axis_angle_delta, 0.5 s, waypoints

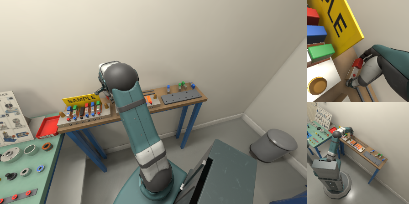R 624 -207 25, -14 -7 -99, 97 -21 -12, 46, tips 15 5 125, 15 88 125, 6 44 68. Base. Head -53 44. Camera -10 107 600, 43 -57 -69, -80 -60 0

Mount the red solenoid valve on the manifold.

position: -0.1 -0.1 0.0; rotation: 0.49 -0.03 -0.87 11.9; gripper: 4.9; thumb: 0.0 -0.3 0.0; index: 0.0 0.3 0.0; middle: 0.0 0.0 0.1
base: 0.0 0.0 0.0
